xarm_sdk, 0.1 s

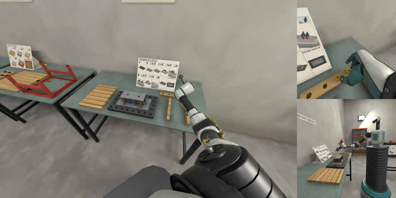R 521 -686 75, 60 -3 -80, -3 -100 1, 29, tips 15 16 124, 15 77 125, 6 43 74, -10 40 66, -21 39 60. Base. Head -32 42. Camera 72 -51 636, 62 -39 -68, -53 -85 1
arm.set_servo_cartesian([521.0, -685.6, 75.2, 179.0, -37.1, -1.3])
arm.set_gripper_position(259)
arm.move_thumb(15.2, 16.1, 124.4)
arm.move_index(14.8, 77.2, 124.9)
arm.move_middle(6.1, 43.5, 74.0)
arm.move_ring(-9.8, 40.2, 65.8)
arm.move_little(-21.3, 39.1, 59.8)
base.move(0.0, 0.0, 0.0)
head.move(-32.0, 41.9)

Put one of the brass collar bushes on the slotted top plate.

arm.set_servo_cartesian([511.1, -711.3, 44.3, 180.1, -39.8, -5.5])
arm.set_gripper_position(261)
arm.move_thumb(15.1, 15.7, 124.4)
arm.move_index(14.7, 77.3, 124.9)
arm.move_middle(6.1, 43.5, 74.1)
arm.move_ring(-9.8, 40.2, 65.9)
arm.move_little(-21.1, 39.1, 59.8)
